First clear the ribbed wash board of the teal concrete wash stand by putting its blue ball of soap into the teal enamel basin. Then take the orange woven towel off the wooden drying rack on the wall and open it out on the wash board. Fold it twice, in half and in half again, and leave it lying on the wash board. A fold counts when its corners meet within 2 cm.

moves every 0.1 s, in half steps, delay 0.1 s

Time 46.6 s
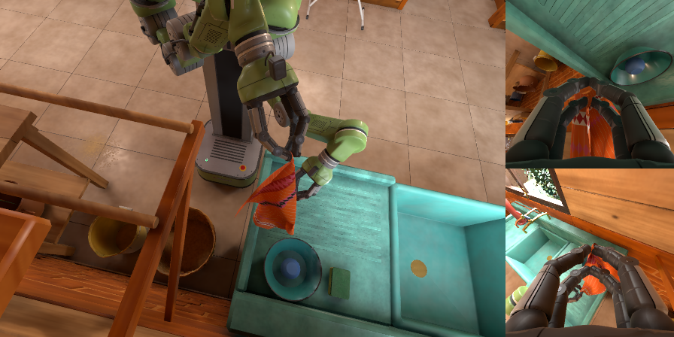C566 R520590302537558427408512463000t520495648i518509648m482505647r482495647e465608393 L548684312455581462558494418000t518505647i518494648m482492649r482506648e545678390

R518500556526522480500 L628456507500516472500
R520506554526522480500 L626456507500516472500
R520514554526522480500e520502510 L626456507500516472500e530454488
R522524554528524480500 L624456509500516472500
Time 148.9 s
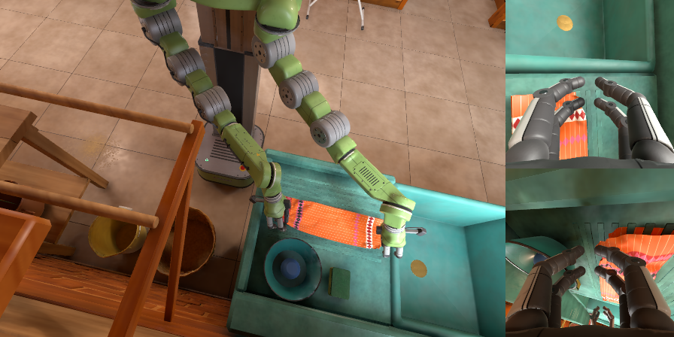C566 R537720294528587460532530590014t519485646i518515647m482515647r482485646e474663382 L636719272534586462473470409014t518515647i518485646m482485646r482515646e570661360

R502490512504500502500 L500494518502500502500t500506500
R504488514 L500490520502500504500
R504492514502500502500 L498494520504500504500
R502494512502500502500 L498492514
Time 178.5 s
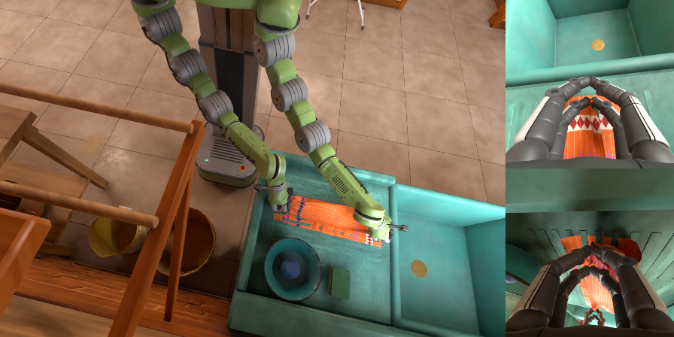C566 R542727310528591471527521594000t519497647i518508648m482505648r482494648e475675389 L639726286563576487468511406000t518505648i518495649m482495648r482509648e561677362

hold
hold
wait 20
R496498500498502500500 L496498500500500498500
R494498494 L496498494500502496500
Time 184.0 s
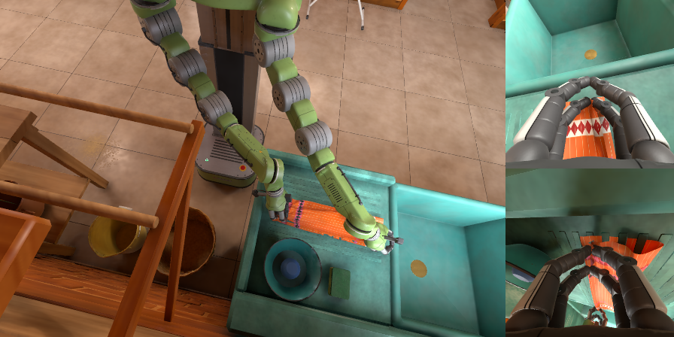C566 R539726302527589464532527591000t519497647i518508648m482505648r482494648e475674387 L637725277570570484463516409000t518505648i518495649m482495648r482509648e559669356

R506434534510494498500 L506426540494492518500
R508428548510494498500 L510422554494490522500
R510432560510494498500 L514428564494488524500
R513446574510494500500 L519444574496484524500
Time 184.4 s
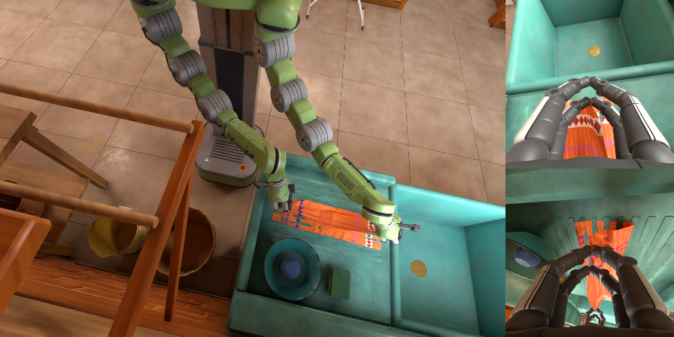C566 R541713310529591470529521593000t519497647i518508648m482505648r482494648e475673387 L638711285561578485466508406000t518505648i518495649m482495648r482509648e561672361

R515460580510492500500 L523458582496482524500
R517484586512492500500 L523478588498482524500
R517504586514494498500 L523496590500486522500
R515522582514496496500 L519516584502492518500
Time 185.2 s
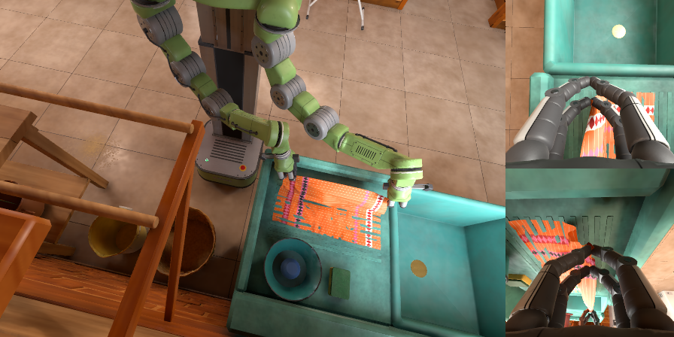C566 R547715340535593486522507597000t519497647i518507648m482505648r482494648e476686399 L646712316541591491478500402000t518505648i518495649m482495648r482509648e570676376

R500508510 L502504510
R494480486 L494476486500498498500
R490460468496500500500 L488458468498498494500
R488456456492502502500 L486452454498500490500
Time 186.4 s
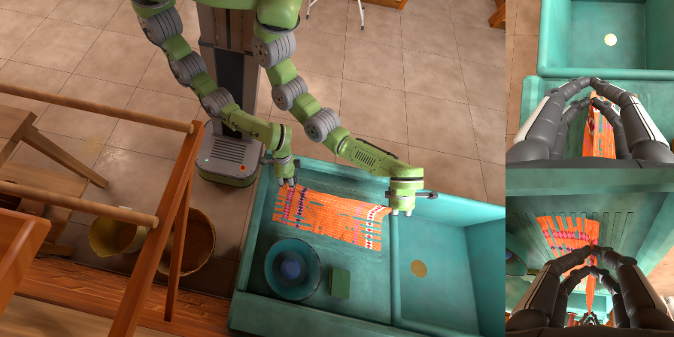C566 R545708330531593480524513596000t519497647i518508648m482505648r482494648e477680395 L644703306547588490479500402000t518505648i518495649m482495648r482509648e568671370

hold
R498498502 L500500500
R500498500 L500500500
hold
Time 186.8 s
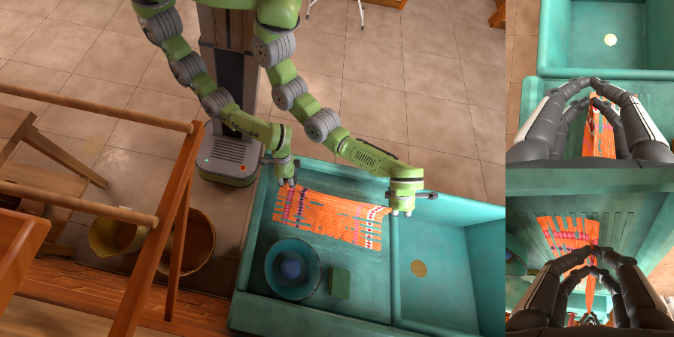C566 R545708330531593480524513596000t519497647i518508648m482505648r482494648e477680395 L644704305547588490479500402000t518505648i518495649m482495648r482509648e568671370

R498500502
hold
hold
hold
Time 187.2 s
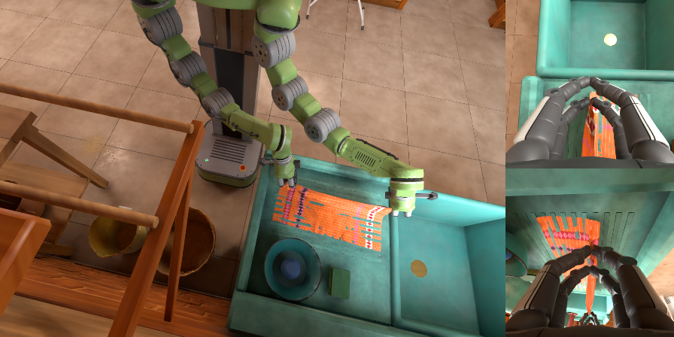C566 R545708330531593480524513596000t519497647i518508648m482505648r482494648e477680395 L644704305547588490479500402000t518505648i518495649m482495648r482509648e569671370

hold
L498498502
hold
hold
hold
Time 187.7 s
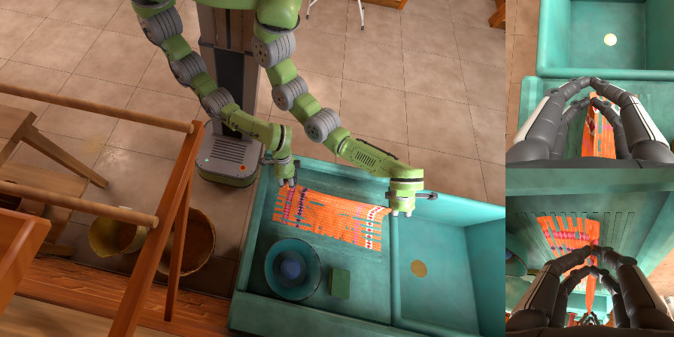C566 R545708330531593480524513596000t519497647i518508648m482505648r482494648e477680395 L644704305547588490479500402000t518505648i518495649m482495648r482509648e569671370

hold
hold
hold
R496502494498500500500 L494502488500502496500
R494508484 L490508470498504492500
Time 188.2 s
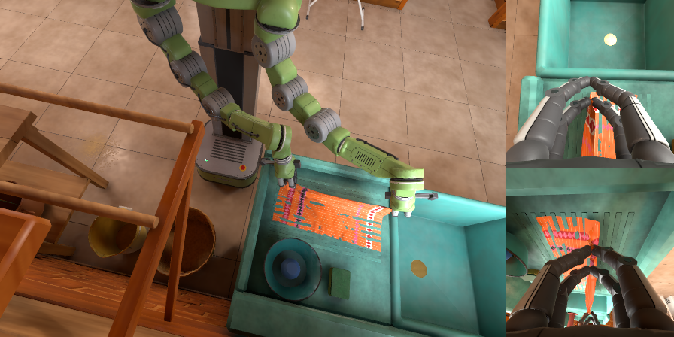C566 R545708330531593480524513596000t519497647i518508648m482505648r482494648e477680395 L644704305547588490479500402000t518505648i518495649m482495648r482509648e569671370

R492518472496502502500 L484522450500508488500
R490530462494504502500 L482534438502512484500
R488538456492504500500 L480546438504512482500
R488544460492504500500 L482550446504512482500
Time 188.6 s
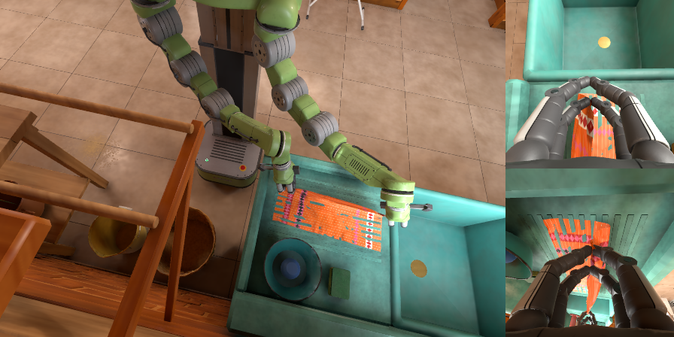C566 R544712324530593477525516596000t519497647i518508648m482505648r482494648e477679393 L642708295553584488474503403000t518505648i518495649m482495648r482509648e566672366

R490544468492504500500 L484552460502510482500
R492542474494504500500 L488552470500510482500
R494534478494504500500 L490548478500508484500
R492530482 L492540482502506486500
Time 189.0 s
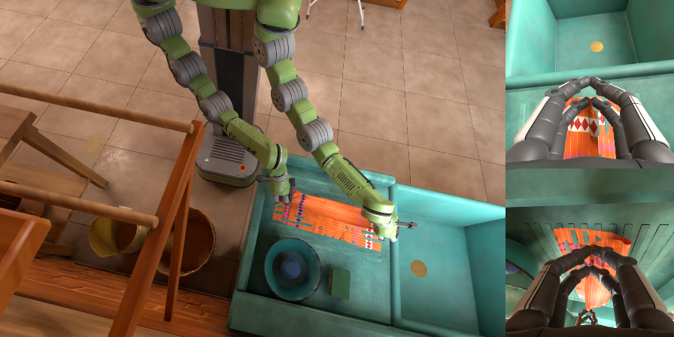C566 R542722316529592473527519594000t519497646i518508648m482505648r482494648e475679392 L639720286562577486468509406000t518505648i518495649m482495648r482509648e561674362

R492524484496502500500 L492528482502506488500
R492512480494502500500 L492518482502508490500
R492506478494504500500 L492508482502508492500
R492502476494504500500 L490502484502510492500
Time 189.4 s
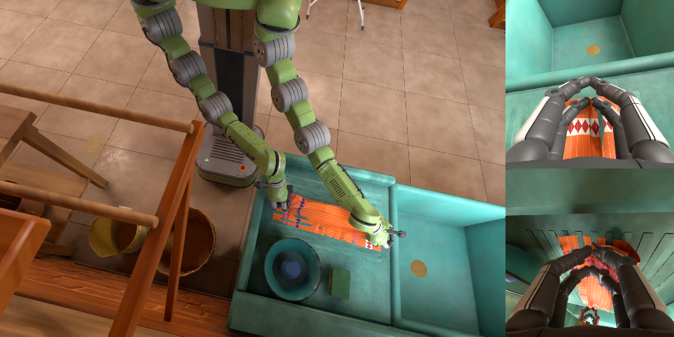C566 R541727311528591469528523593000t519497646i518508648m482505648r482494648e475679390 L638726281567572484464513407000t518505648i518495649m482495648r482509648e559674359

R490498474494504500500 L490498482500510492500
R490500476494504500500 L492498484500508492500
R492498480494502500500 L494496488500506494500
R494498488494502500500 L494496494502506496500
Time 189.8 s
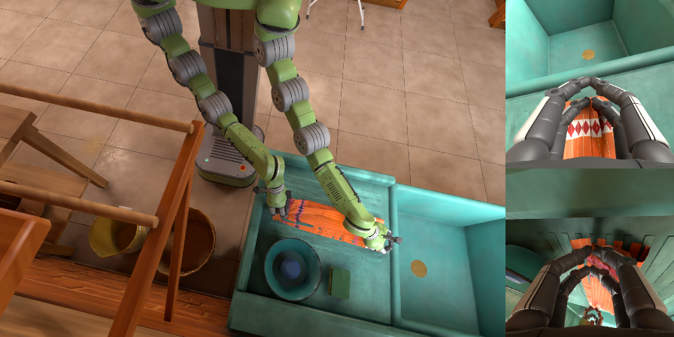C566 R540728305527590465531526591000t519497646i518508648m482505648r482494648e475676388 L637727276570568481460516410000t518505648i518495649m482495648r482509648e558672357

R496496496 L496498498
R496498502 L496494502
L496496506
hold
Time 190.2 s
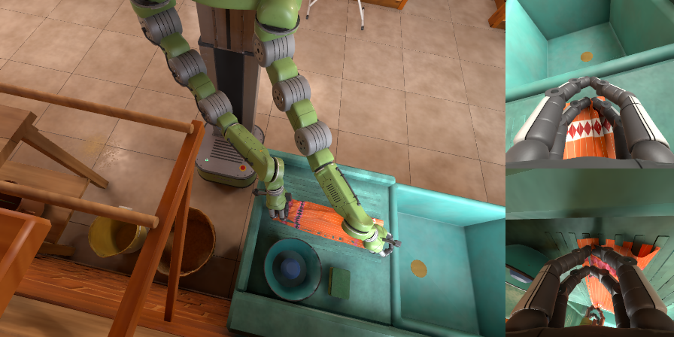C566 R539728303526589463532528591000t519497646i518508648m482505648r482494648e475675388 L636727274571567480458518411000t518505648i518495649m482495648r482509648e558670356

hold
hold
R498496504 L496494508
L496492510
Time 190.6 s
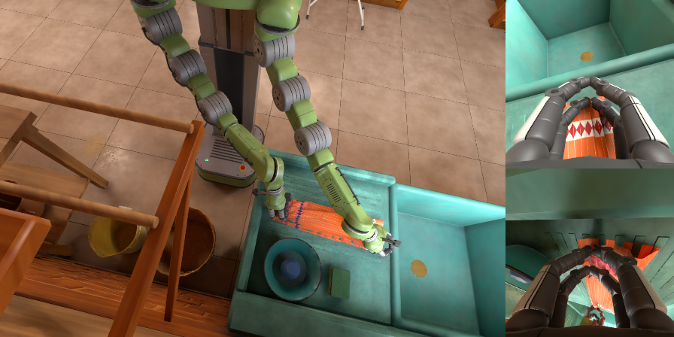C566 R539728303526589463532528590000t519497646i518508648m482505648r482494648e475675388 L636727274571568480458518411000t518505648i518495649m482495648r482509648e558670356

hold
hold
hold
L496498506
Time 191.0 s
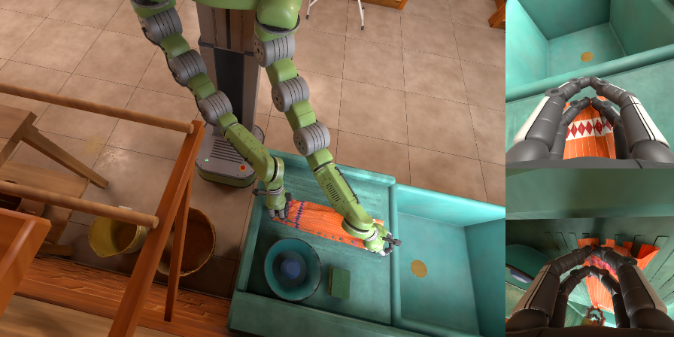C566 R539728303526589463532528590000t519497646i518508648m482505648r482494648e475675388 L636727275571568480458518411000t518505648i518495649m482495648r482509648e558672357

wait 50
Lt500486493i500521489m500520490r500479490
Lt500497496i500509493m500508494r500491494
Lt500516499i500487498m500486499r500511498
Lt500524499i500473498m500473499r500523498
Lt500524500i500473500m500471500r500526500
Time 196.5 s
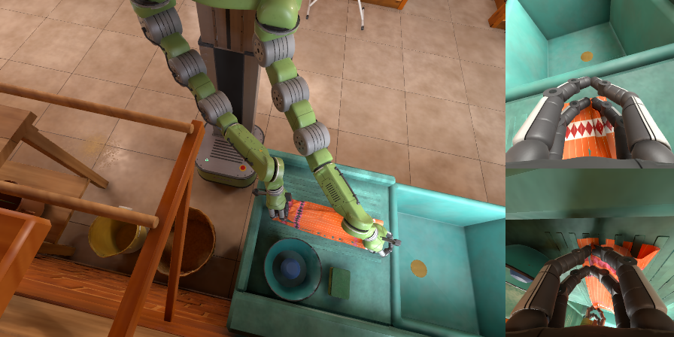C566 R539728303526589463532528590000t519497646i518508648m482505648r482494648e475675388 L636727275571568480458518411000t518509646i518494646m482494646r482510646e558672357

Lt500514500m500482500r500516500
Lm500493500
Lr500503500
Lr500503501
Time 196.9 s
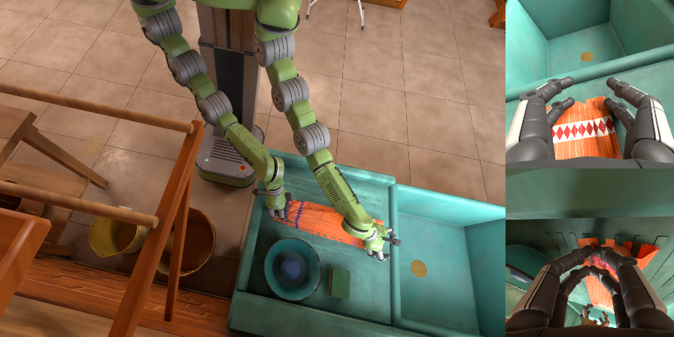C566 R539728303526589463532528590000t519497646i518508648m482505648r482494648e475675388 L636727275571567480458518411048t518533647i518468646m482467647r482532646e558672357

L496494506
L496492506
L498484506498496504500
L498472506494492510500
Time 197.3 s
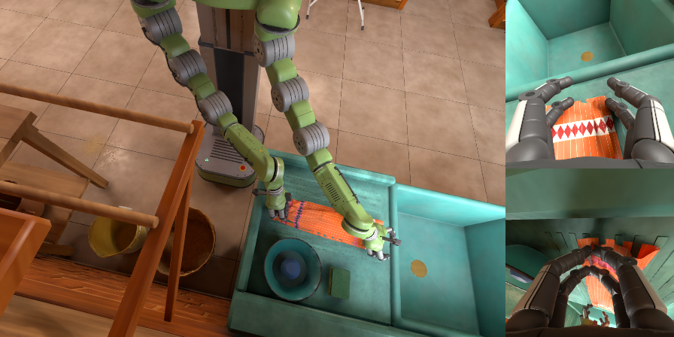C566 R539728303526589463532528590000t519497646i518508648m482505648r482494648e475675388 L636727275571568480458518411050t518533647i518467646m482467647r482534647e558672357

L494454510492486518500r500500499
L486450514490480524500r500499500
L476452520484472528500r500499500
L464466528480466532500
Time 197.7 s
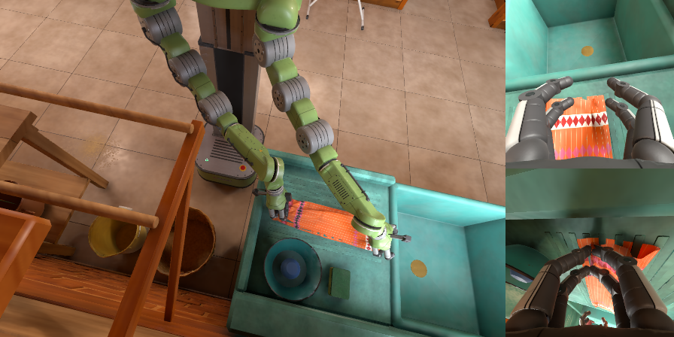C566 R539728303526589463532528590000t519497646i518508648m482505648r482494648e475675388 L634719276563576483467506406050t518533647i518467646m482467647r482534647e559668356

L454478532476462532500
L448484534474458532500
L444490536474456534500
L444490536474454534500
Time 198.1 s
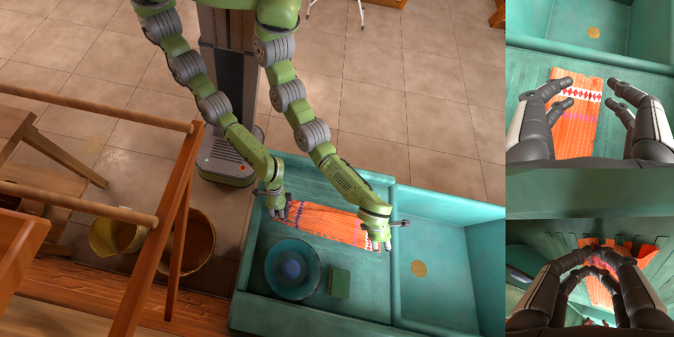C566 R539728303526589463532528591000t519497646i518508648m482505648r482494648e475675388 L625715282549586484495484401050t518533647i518467646m482467647r482533647e559671360

L446490536474454534500
L446490536474456534500
L446492536474456534500
L444494536476456534500
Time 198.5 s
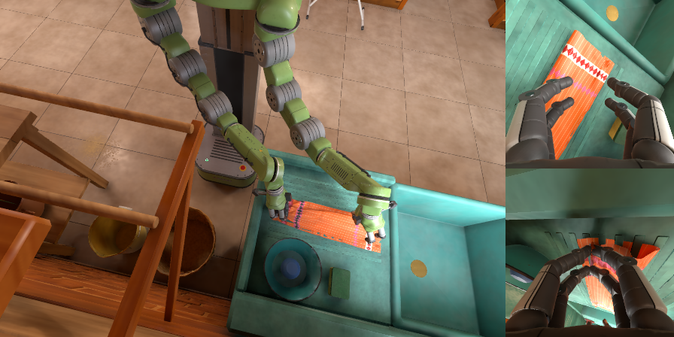C566 R539728303526589463532528591000t519497646i518508648m482505648r482494648e475675388 L613713289533592479531469410050t518533647i518467646m482467647r482533647e557678366

L440494534478454534500
L432498532482454536500
L424502533486452538500
L418504531490452538500
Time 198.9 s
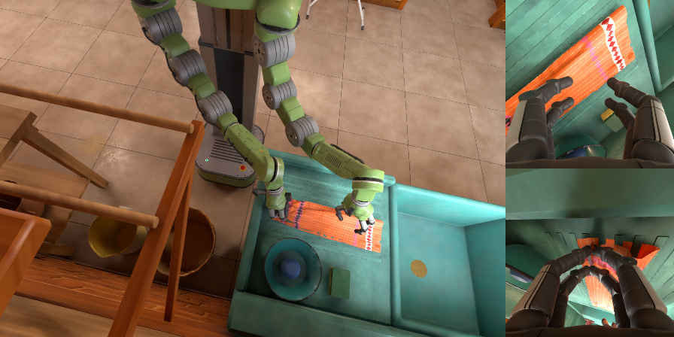C566 R539728303526589463532528591000t519497646i518508648m482505648r482494648e475675388 L600713296518595473565468431050t518533647i518467646m482467647r482533647e555686373

L416506529492452538500
L414508529492454538500
L418508529492456538500
L426506527494460534500
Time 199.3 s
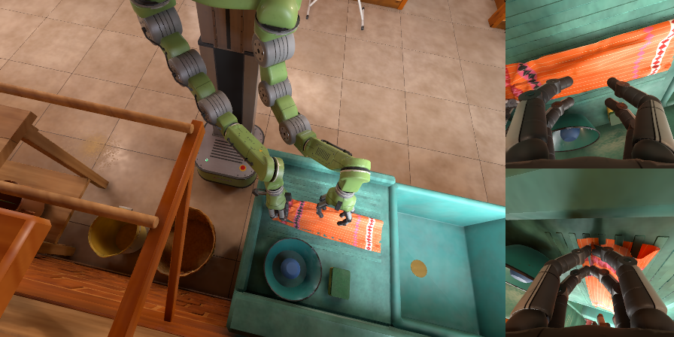C566 R539728303526589463532528591000t519497646i518508648m482505648r482494648e475675388 L582715301502595470590485459050t518533647i518467646m482467647r482533647e550692379

L444506520496468526500
L462504514498480516500
L480502508500490508500
hold
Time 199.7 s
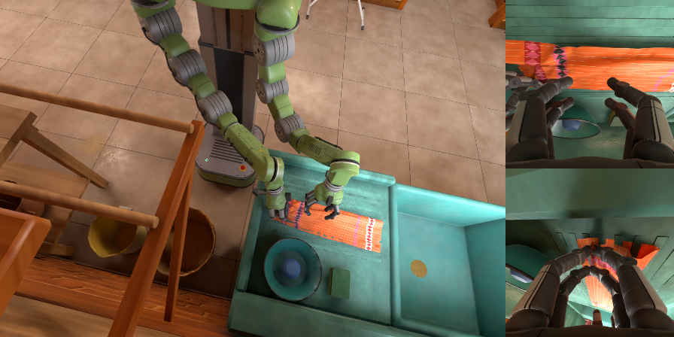C566 R539728303526589463532528590000t519497646i518508648m482505648r482494648e475675388 L572716305493594466598499478050t518533647i518467646m482467647r482533647e546698384

L498498504500500502500
hold
hold
L500498502
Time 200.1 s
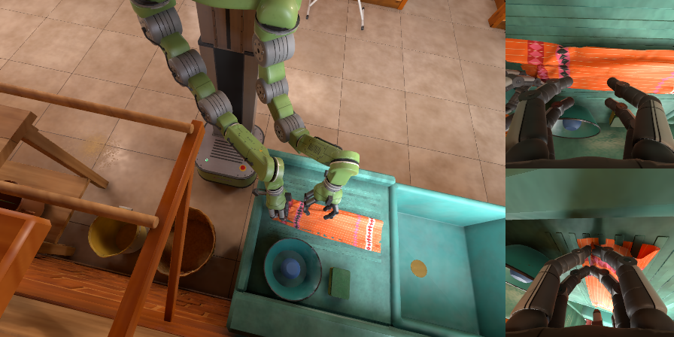C566 R539728303526589463532528590000t519497646i518508648m482505648r482494648e475675388 L571716305492594467598500478050t518533647i518467646m482467647r482533647e546698384

hold
L496502506
L490506514
L484514524
L478522532
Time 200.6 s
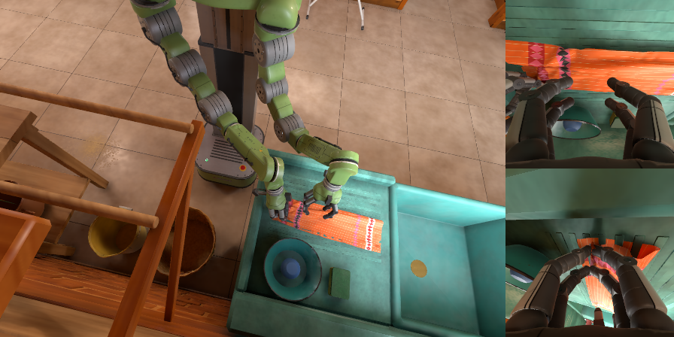C566 R539728303526589463532528591000t519497646i518508648m482505648r482494648e475675388 L571717306492594467598500478050t518533647i518467646m482467647r482533647e546699385

L480528532
L484528526
L492526518
L494524512
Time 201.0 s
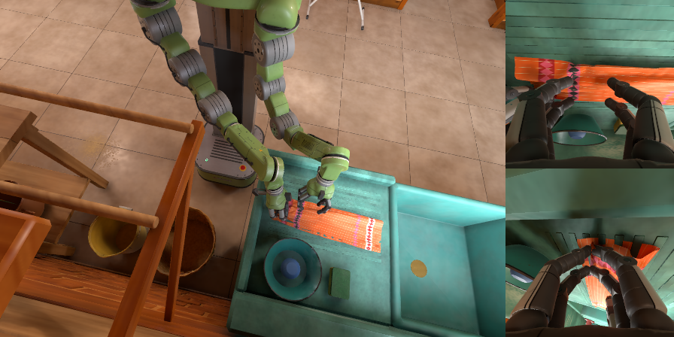C566 R539728303526589463532528590000t519497646i518508648m482505648r482494648e475675388 L567722311493594466598500478050t518533647i518467646m482467647r482533647e542704391

L498520508
L498518508
L500512508
L500510506
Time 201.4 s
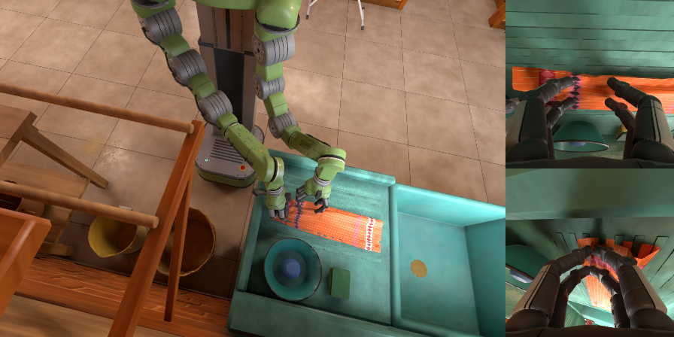C566 R539728303526589463532528591000t519497646i518508648m482505648r482494648e475675388 L567727313492594467598500478050t518533647i518467646m482467647r482533647e541707394

hold
hold
hold
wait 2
L500500500
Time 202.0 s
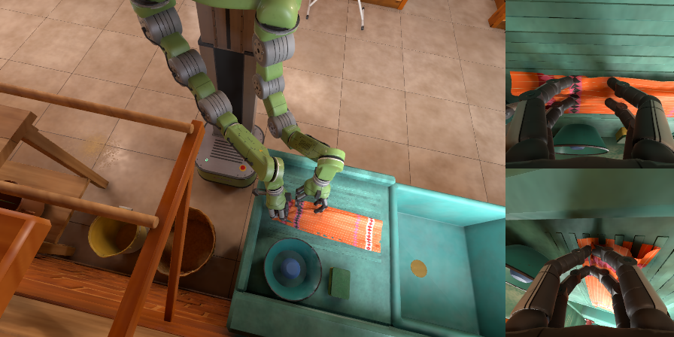C566 R539728303526589463532528590000t519497646i518508648m482505648r482494648e475675388 L567729314492594467598500478050t518533647i518467646m482467647r482533647e541707394

L500500498
hold
hold
hold
L500488502
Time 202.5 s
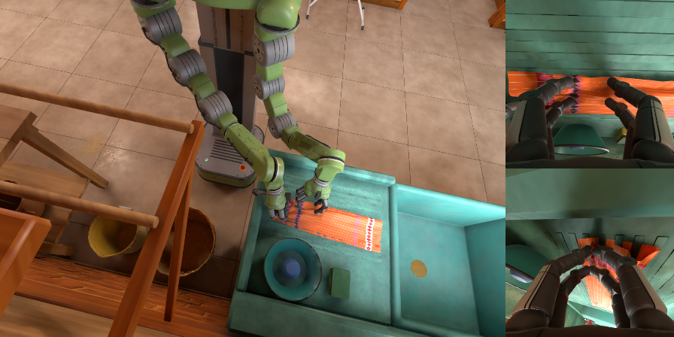C566 R539728303526589463532528590000t519497646i518508648m482505648r482494648e475675388 L567729313492594467598500478050t518533647i518467646m482467647r482533647e541707394

L500480500
L500470494
L500464486
L498468470
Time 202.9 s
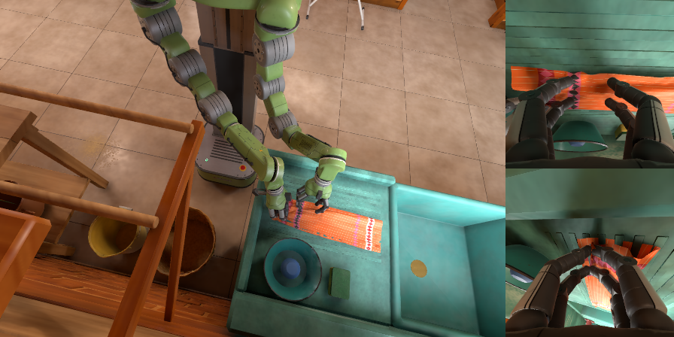C566 R539728303526589463532528590000t519497646i518508648m482505648r482494648e475675388 L567726312492594466598500478050t518533647i518467646m482467647r482533647e542706393

L496476454
L492486446
L488492442
L486500444
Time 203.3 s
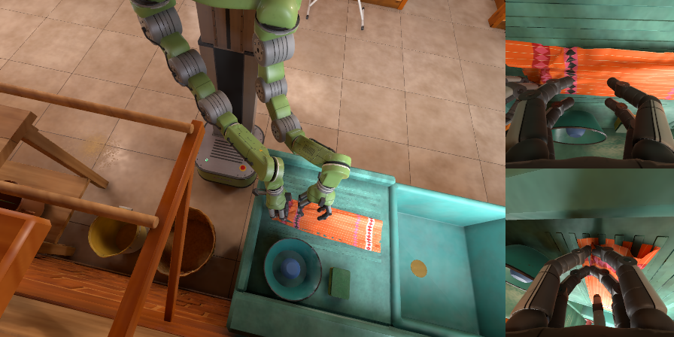C566 R539728303526589463532528590000t519497646i518508648m482505648r482494648e475675388 L567721303492594467598500478050t518533647i518467646m482467647r482533647e544701385

L484506448
L488514462
L492520476
L496524490
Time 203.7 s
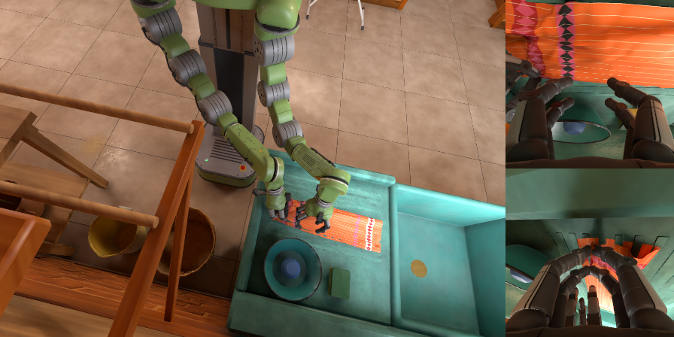C566 R539728303526589463532528590000t519497646i518508648m482505648r482494648e475675388 L564723292492594467598501478050t518533647i518467646m482467647r482533647e543698377

L496524498
L496522502
L498514502
hold
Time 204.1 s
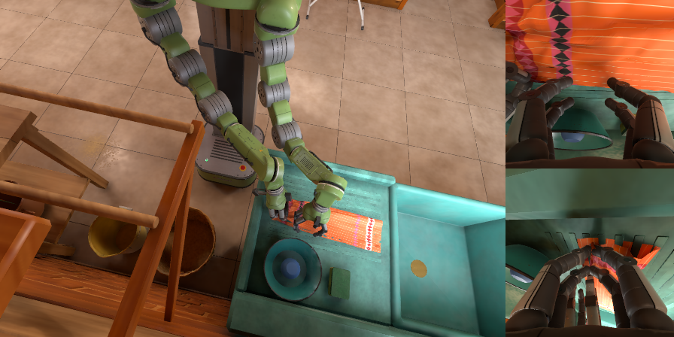C566 R539728303526589463532528590000t519497646i518508648m482505648r482494648e475675388 L563728291492594467598500478050t518533647i518467646m482467647r482533647e543700378

L500500502
hold
L498498502
Rt500512494i500478489
Rt500506496i500485492m500487493r500513493
Rt500494499i500499496m500501497r500499497
Rt500487500i500508498m500511499r500490499
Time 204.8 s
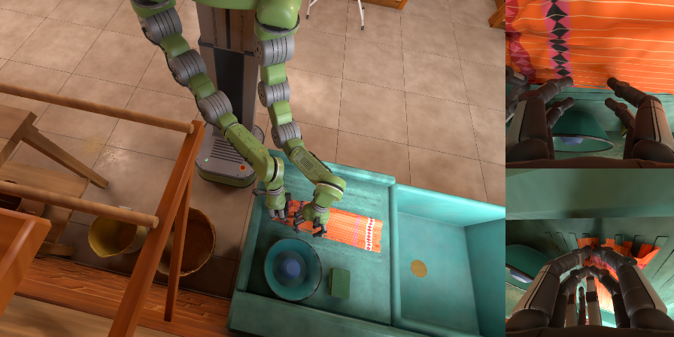C566 R539728303526589463532528590000t519497646i518508648m482505648r482494648e475675388 L563729291492594467598500478050t518533647i518467646m482467647r482533647e543700378

Rt500486501i500510499m500512500r500489500
Ri500509501
Rt500497500r500496500
Ri500501500
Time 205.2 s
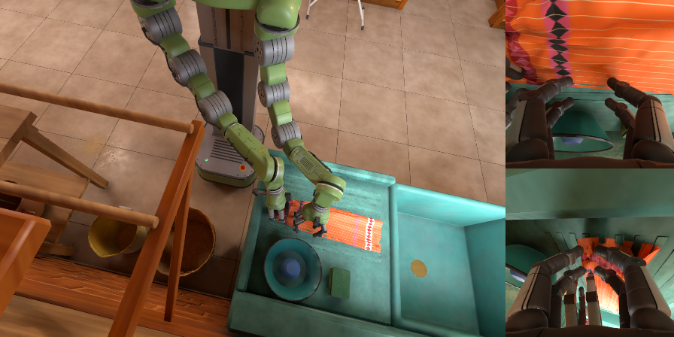C566 R539728303526589463532528590016t519483647i518516646m482516647r482484647e475675388 L563729291492594467598500478050t518533647i518467646m482467647r482533647e543700378

hold
hold
R496492504t500494500i500506500m500506499r500494500
R496484504
R496474506500500498500
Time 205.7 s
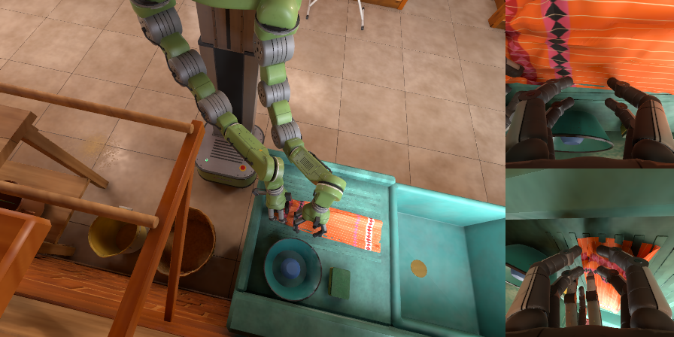C566 R539727303526589463532528590023t519480646i518519646m482520647r482481646e475675388 L563729291492594467598500478050t518533647i518467646m482467647r482533647e543700378

R498468510502502498500m500502500
R502466518506504494500
R508472530510508488500
R514482542514512482500
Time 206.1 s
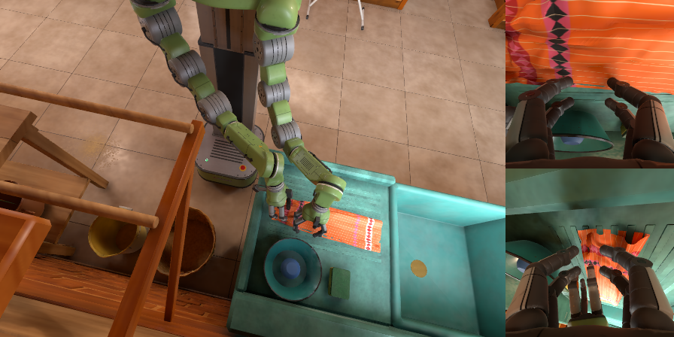C566 R540721306528589465535525591029t519477646i518523647m482523646r482477646e475676388 L563729291492594467598500478050t518533647i518467646m482467647r482533647e543700378

R518492552518514478500
R520494554518514478500
R518498550518514480500
R514498538514510484500
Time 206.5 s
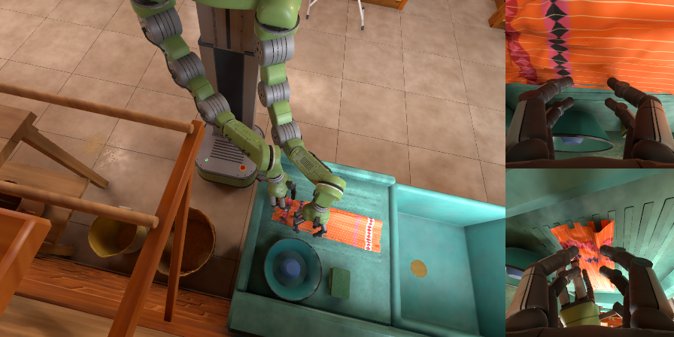C566 R544719316539588471546509588030t519477646i518523647m482523646r482477646e473682392 L563729291492594467598500478050t518533647i518467646m482467647r482533647e543700378

R508498524510506490500
R504498512504504494500
hold
R498498504500500500500
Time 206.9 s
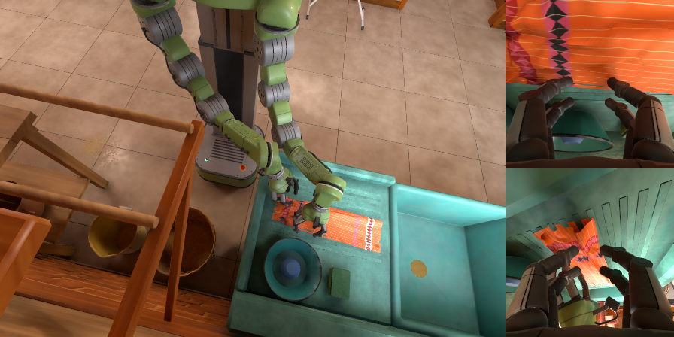C566 R546719320543587474551500586030t519477646i518523647m482523646r482477646e472685394 L563729291492594467598500478050t518533647i518467646m482467647r482533647e543700378

hold
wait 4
R500500500
hold
hold
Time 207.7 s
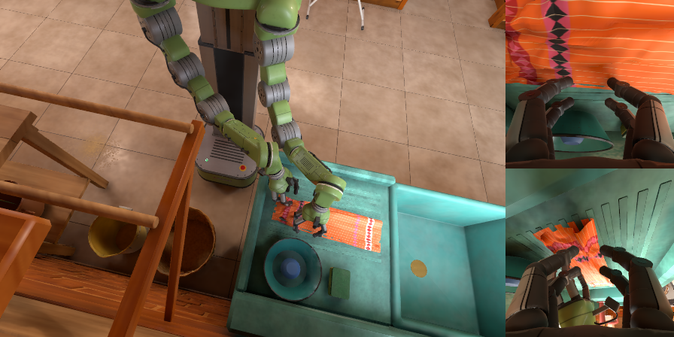C566 R546719320543587475551500586030t519477646i518523647m482523646r482477646e472685394 L563729291492594467598500478050t518533647i518467646m482467647r482533647e543700378

hold
R498500506
R498506508
R500512512
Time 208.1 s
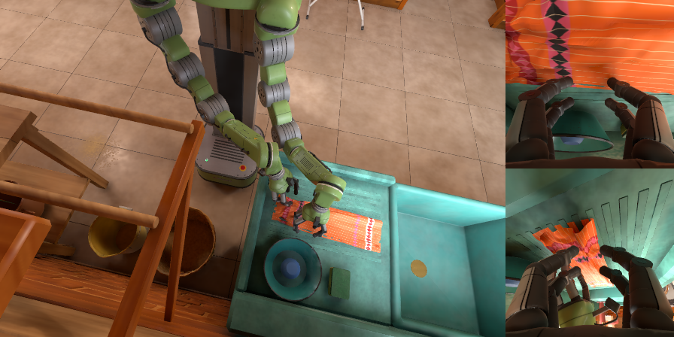C566 R546720320543587475551500586030t519477646i518523647m482523646r482477646e472685394 L563729291492594467598500478050t518533647i518467646m482467647r482533647e543700378

R502518516
R502520518
R500518516
R500512510
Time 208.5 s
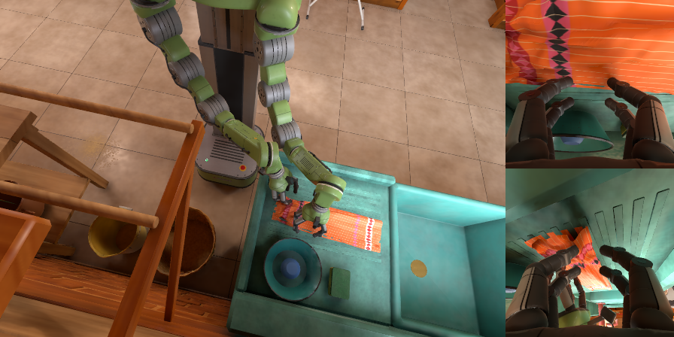C566 R547724323543587475551500586030t519477646i518523647m482523646r482477646e472688396 L563729291492594467598500478050t518533647i518467646m482467647r482533647e543700378

R500510508
hold
hold
hold
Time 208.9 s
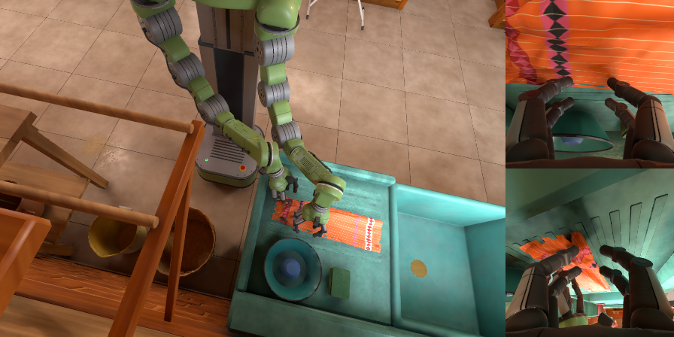C566 R547726324543587475551500586030t519477646i518523647m482523646r482477646e471690397 L563729291492594467598500478050t518533647i518467646m482467647r482533647e543700378

R498502504
R498506506
hold
R498498502
R496488500
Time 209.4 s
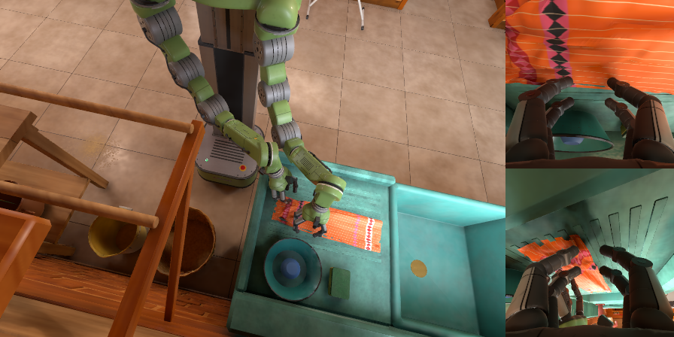C566 R547727324543587475551500586030t519477646i518523647m482523646r482477646e471690397 L563729291492594467598500478050t518533647i518467646m482467647r482533647e543700378

R494476496
R490468486500504500500
R486470472500508500500
R480484454500516500500
